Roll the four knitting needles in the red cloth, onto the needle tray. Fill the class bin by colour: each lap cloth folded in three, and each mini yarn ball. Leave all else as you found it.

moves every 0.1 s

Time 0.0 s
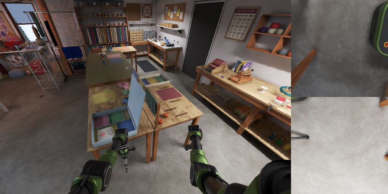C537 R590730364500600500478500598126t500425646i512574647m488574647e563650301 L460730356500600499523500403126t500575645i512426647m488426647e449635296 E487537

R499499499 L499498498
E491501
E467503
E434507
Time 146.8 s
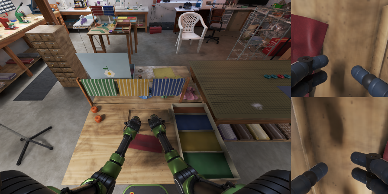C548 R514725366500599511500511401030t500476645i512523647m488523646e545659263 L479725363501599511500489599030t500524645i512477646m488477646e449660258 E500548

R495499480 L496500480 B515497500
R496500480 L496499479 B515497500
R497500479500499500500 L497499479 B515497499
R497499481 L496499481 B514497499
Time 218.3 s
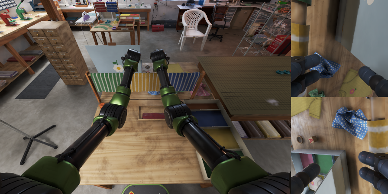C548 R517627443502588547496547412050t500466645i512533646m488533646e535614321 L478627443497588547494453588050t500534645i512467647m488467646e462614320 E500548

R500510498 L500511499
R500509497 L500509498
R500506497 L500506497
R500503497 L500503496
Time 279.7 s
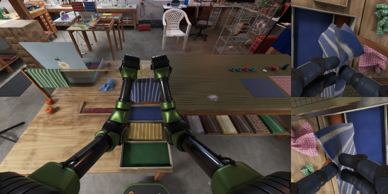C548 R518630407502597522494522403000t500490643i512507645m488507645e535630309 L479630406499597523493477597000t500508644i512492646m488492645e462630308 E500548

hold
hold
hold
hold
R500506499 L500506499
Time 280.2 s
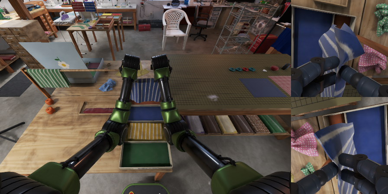C548 R518630407502597522494523403000t500490643i512507645m488507645e535630309 L479630406499597523493477597000t500508644i512492646m488492645e462630308 E500548

R500513500499500500500 L500514500499500500500
R501524501498500500500 L499525501498500500500
R501532502497500500500 L499532502498500499500
R500538502497500500500 L499538503497500499500
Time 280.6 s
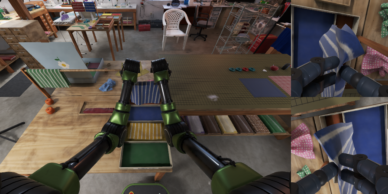C548 R518639408502598520494520402000t500490643i512507645m488507645e535632308 L479639407499598521493479598000t500508644i512492646m488492645e461632307 E500548

R500539502 L499538504
R500537500498500501500 L499537502498499500500
R501534498498500501500 L499535499498499500500
R500530496498500500500 L499531496498500500500
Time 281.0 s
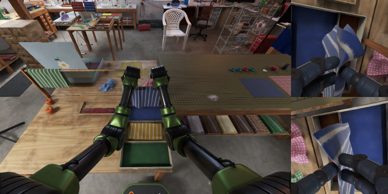C548 R518651408501598517493517402000t500490643i512507645m488507645e536635305 L478651408499598518492482598000t500508644i512492646m488492645e460635304 E500548

R500527494498500500500 L500529493498500500500
R500526490 L500526489
R500524486498500500500 L500524485498500499500
R500522482498500500500 L500522482498500499500
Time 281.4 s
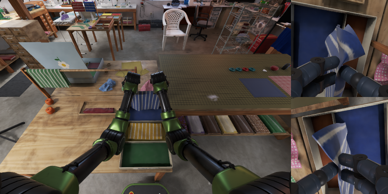C548 R518660405501599515494515401000t500490643i512507645m488507645e537638301 L478661404500599515492485598000t500508644i512492646m488492645e459638301 E500548

R500521479498500500500 L500520479498500500500
R501520477498500500500 L500520478498500500500
R501520477497500500500 L500520477497500500500
R500520477497500500500 L500520478497500500500
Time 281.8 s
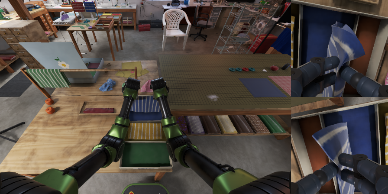C548 R518667398501599512493512401000t500490643i512507645m488507646e538643295 L479668398500599513492487599000t500508644i512492646m488492645e458643295 E500548

R500520478497500500500 L500521478497500500500
R500520478 L500520478497500500500
R500520478497500501500 L500520478
R500520477 L500520478497500500500
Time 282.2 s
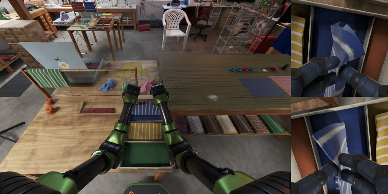C548 R518674390501600509493509401000t500490643i512507645m488507646e539647289 L479675390500600510492490599000t500508643i512492646m488492645e457647289 E500548

R500520477497500500500 L500520478
R500521477497500500500 L500521477497500500500
R500520478497500500500 L500520477
R500521477497500500500 L500520477497500499500
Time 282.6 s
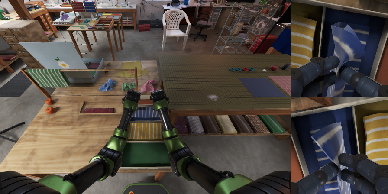C548 R518682383500600506493506400000t500490643i512507645m488507646e541651283 L479682383500600507492493599000t500508643i512492646m488492645e456651283 E500548

R500519478 L500519478
R500516481498500500500 L500516481497500500500
R500513485 L500513485498500500500
R500508491 L500507491
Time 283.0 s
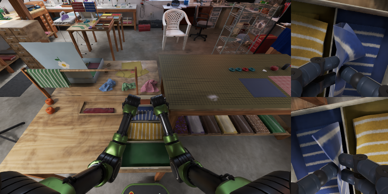C548 R518687377500600504493504400000t500490643i512507645m488507646e542653278 L479687378501600504492496600000t500508643i512492646m488492645e455653278 E500548

L500504495
hold
hold
hold
hold
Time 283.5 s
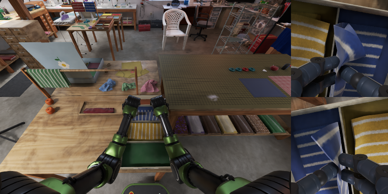C548 R518688377500600504493504400000t500490643i512507645m488507646e542654277 L479688377501600504492496600000t500508643i512492646m488492645e455654277 E500548

hold
hold
hold
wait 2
R500502502 L500502503
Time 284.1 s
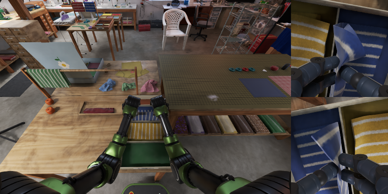C548 R518688377500600504493504400000t500490643i512507645m488507646e542654277 L479688377501600504492496600000t500508643i512492646m488492645e455654277 E500548

R500506506499500500500 L500506507
R500511512 L500511512499500500500
R500515516498500500500 L499515516
R501517519 L500517519498500500500
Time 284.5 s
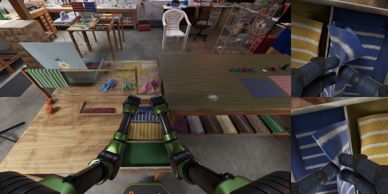C548 R518692381501600502493502400000t500490643i512507645m488507646e542652280 L479692381501600503492497600000t500508643i512492646m488492645e455652280 E500548

R501517520498500501500 L500517520
R501518520 L500517520498500500500
R500517520499500500500 L500517520
R500517520499500500500 L500517520499500499500
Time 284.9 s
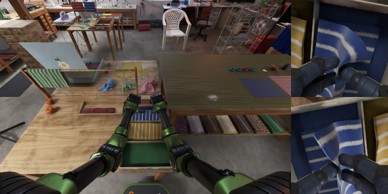C548 R518698388500600500493500400000t500490643i512507645m488507646e541649286 L479698388500600500492500600000t500508643i512492646m488492645e456649286 E500548

R500518520499500500500 L500517520499500499500
R500518520499500500500 L500517520499500499500
R500517520499500500500 L500517520499500500500
R500517520499500500500 L500517520499500500500
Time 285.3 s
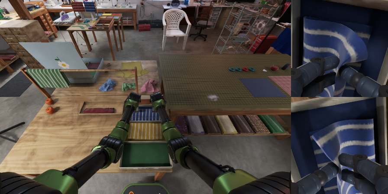C548 R518705395500600498494498400000t500490643i512507645m488507645e539644294 L479705395501600498492502600000t500508643i512492646m488492645e457644294 E500548

R500517520498500500500 L500517520499500500500
R500517521 L500517520498500500500
R500516520499500501500 L500517520
R499514517499500501500 L499514517499500500500
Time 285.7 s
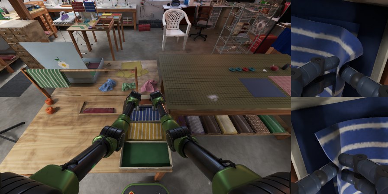C548 R518711402500600495493495400000t500490643i512507645m488507645e538636304 L479711403501600496492504600000t500508643i512492646m488492645e459636304 E500548

R499511512 L499511512
L500505506
R500501502
L500499499
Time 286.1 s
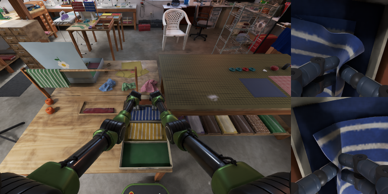C548 R517713405499600495493495400000t500490643i512507645m488507645e537630309 L479713405501600495492505600000t500508643i512492646m488492645e460630309 E500548

hold
hold
hold
R500499500t500501500i500499500m500499500 L500499501t500499500i500502500m500501500
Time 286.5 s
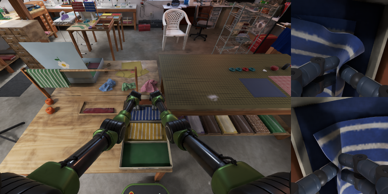C548 R517713405499600495493495400000t500490643i512507645m488507645e536629310 L479713405501600496492504600000t500508643i512492646m488492645e460629310 E500548

R500498503t500497501i500504500m500504500 L500498503t500504501i500497500m500497501
R500497505t500492502i500509501m500509501 L500497505t500509502i500492501m500492501
R501495507501500500500t500491502i500511501m500511501 L499495505t500511502i500491501m500490501
R501492507m500508501 L499492507501500500500t500508501
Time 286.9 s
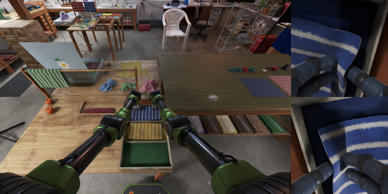C548 R517713408500600495494495400015t500483645i512515646m488515646e536626313 L479713408501600496492505600015t500517645i512485647m488485646e461625313 E500548

R501488507502500500500 L499488507502500500500
R500482506502500500500 L499482506
R500477504503500499500 L499477504503500500500
R500471501504500499500 L499471502504500500500
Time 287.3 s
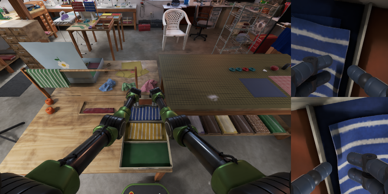C548 R517707410500600498494498400020t500481646i512518646m488518647e536626313 L478707410501600498492502600020t500519645i512482647m488482647e460625313 E500548

R501469499505500499500 L499469499505500500500
R501477498 L500476497
R500487498502500500500 L500487497
hold
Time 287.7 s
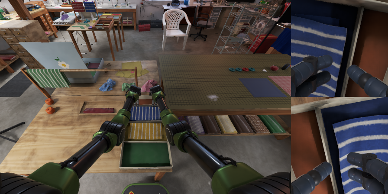C548 R517700411500600502493502400020t500481646i512518646m488518647e537631309 L478700411501600502492498600020t500519645i512482647m488482647e459631308 E500548

hold
hold
hold
R501489498502500500500t500492500i500508500m500508500 L500488498502500501500t500508500i500491500m500492500
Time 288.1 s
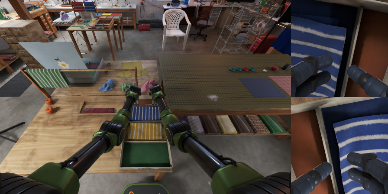C548 R517700411500600502494502400020t500481646i512518646m488518647e537631308 L478700410501600502492498600021t500519645i512482647m488482647e459631308 E500548

R501478497503500500500t500485500i500515500m500515500 L500477498503500501500t500515500i500485500m500485500
R500462498505500500500t500486500 L500461498505500501500
R499451498506500500500 L500450498507500500500
R500444498507500499500 L500443497508500500500
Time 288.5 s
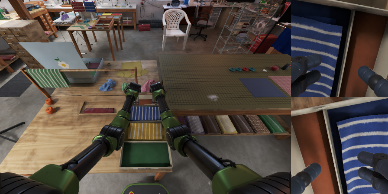C548 R517688411500600508493508401049t500467646i512532647m488532647e537635305 L478687411500600508492492599049t500534646i512468647m488468647e459635304 E500548

R500441498508500499500 L500439498508500501500
R500440499508500499500 L500439499508500501500
R500440500509500499500 L500439501508500501500
R500441502510500499500 L500440502510500501500
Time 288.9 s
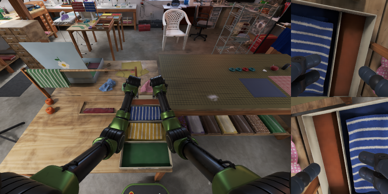C548 R517668411501598518494518402050t500466646i512533647m488533647e537637302 L478667411499598518492482598050t500534646i512468647m488467647e459637302 E500548

R500441503512500499500 L500440504512500501500
R499440505513500500500 L500439505513500501500
R499440505513500499500 L499439506513500501500
R499440507513500499500 L499439507513500501500
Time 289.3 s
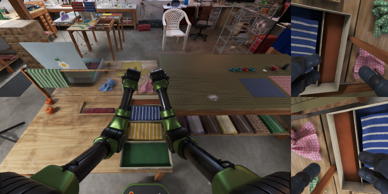C548 R517648413502595532494532406050t500466646i512533647m488533647e537637303 L478647414498594533493467594050t500534646i512468647m488467647e460637303 E500548

R499442508513500499500 L499442507513500501500
R500450507512500499500 L499451506512500501500
R500460505509500499500 L499462504509500501500
R500476502506500500500 L500476501506500501500
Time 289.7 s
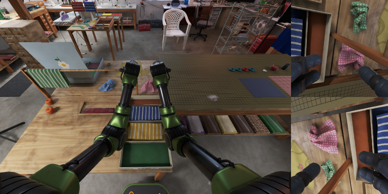C548 R517632416503590544494544410050t500466646i512533647m488533647e535635305 L478631416497590544493456589050t500534646i512468647m488467647e461635304 E500548

L500488500
hold
R500498499
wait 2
B500501500
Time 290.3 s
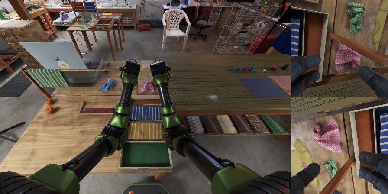C548 R517630417503589545494545411050t500466646i512533647m488533647e535634305 L478629416497589546493454589050t500534646i512468647m488467647e461634305 E500548

B500506500
B500512500
B500519500
B500525500
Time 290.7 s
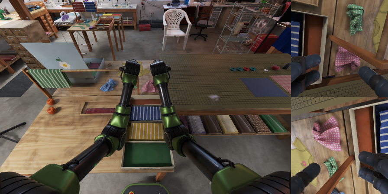C548 R517630417502589545494545411050t500466646i512533647m488533647e534634305 L477629416496589546493454589050t500534646i512468647m488467647e460634305 E500548

B500531500
B500537500
B500543500
B500547500
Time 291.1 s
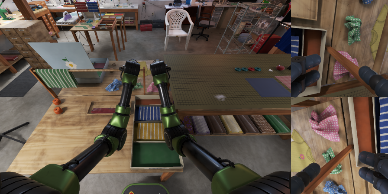C548 R517630417502589545494545411050t500466646i512533647m488533647e534634305 L477629416497589546493454589050t500534646i512468647m488467647e460634305 E500548

B500552500
B500556500
B500560500
B500563500
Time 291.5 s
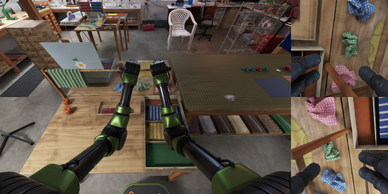C548 R517630417502589545494545411050t500466646i512533647m488533647e535634305 L478629416497589546493454589050t500534646i512468647m488467647e461634305 E500548

B500566500
B501568500
B501570500
L499499499 B500571500
